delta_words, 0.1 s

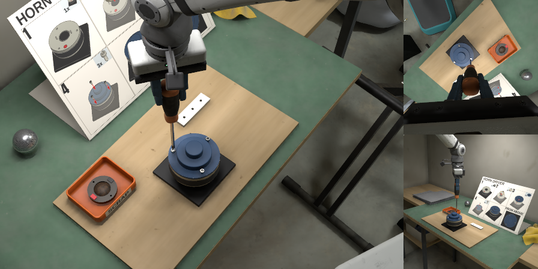R -48 759 560, 0 100 0, -97 0 -26, 29. Camera 1014, 1 84 54, 100 -1 0

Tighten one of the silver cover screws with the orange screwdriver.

R left 1 ccw 32 close 29
